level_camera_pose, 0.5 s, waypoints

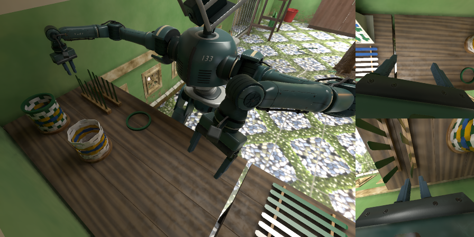R -597 545 854, 0 100 0, -59 0 -81, 22. L 80 413 227, -30 92 -25, -64 0 77, 90. Base. Camera 732, 1 74 68, 100 -2 0
R351636464500600500441500419022 L520603307470592475436500577090 B500500500

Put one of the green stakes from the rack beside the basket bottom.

R353641463
